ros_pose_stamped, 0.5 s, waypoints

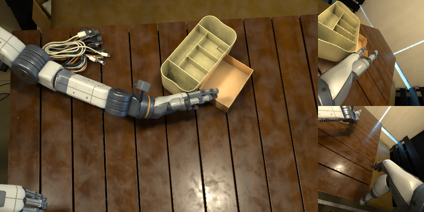R 550 -39 131, 0 0 -100, 79 62 0, 96, tips 15 -12 123, 21 106 124, 4 106 125, -13 107 122, -28 104 102. L 755 399 94, 99 1 -16, 6 -95 30, 49, tips 69 -87 87, 34 -146 93, 4 -156 100, -23 -148 92, -49 -124 82. Camera 879 44 1266, -19 26 -95, 76 65 2
right_pose: {position: {x: 0.5500, y: -0.0392, z: 0.1307}, orientation: {x: 0.438, y: 0.899, z: 0.000, w: 0.002}}
right_gripper: {position: 0.0960}
right_thumb: {thumb_x: 0.0149, thumb_y: -0.0119, thumb_z: 0.1231}
right_index: {index_x: 0.0211, index_y: 0.1056, index_z: 0.1242}
right_middle: {middle_x: 0.0040, middle_y: 0.1062, middle_z: 0.1253}
right_ring: {ring_x: -0.0125, ring_y: 0.1067, ring_z: 0.1216}
right_little: {little_x: -0.0281, little_y: 0.1043, little_z: 0.1022}
left_pose: {position: {x: 0.7554, y: 0.3995, z: 0.0941}, orientation: {x: 0.752, y: 0.123, z: 0.640, w: 0.098}}
left_gripper: {position: 0.0486}
left_thumb: {thumb_x: 0.0687, thumb_y: -0.0874, thumb_z: 0.0866}
left_index: {index_x: 0.0344, index_y: -0.1463, index_z: 0.0926}
left_middle: {middle_x: 0.0041, middle_y: -0.1556, middle_z: 0.0995}
left_ring: {ring_x: -0.0230, ring_y: -0.1485, ring_z: 0.0916}
left_little: {little_x: -0.0491, little_y: -0.1240, little_z: 0.0818}

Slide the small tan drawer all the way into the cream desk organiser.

right_pose: {position: {x: 0.5501, y: -0.0391, z: 0.1306}, orientation: {x: 0.438, y: 0.899, z: 0.000, w: 0.002}}
left_pose: {position: {x: 0.7551, y: 0.4019, z: 0.1008}, orientation: {x: 0.750, y: 0.140, z: 0.636, w: 0.117}}
left_gripper: {position: 0.0478}
left_middle: {middle_x: -0.0026, middle_y: -0.1569, middle_z: 0.0956}
left_ring: {ring_x: -0.0187, ring_y: -0.1513, ring_z: 0.0889}
left_little: {little_x: -0.0495, little_y: -0.1240, little_z: 0.0822}
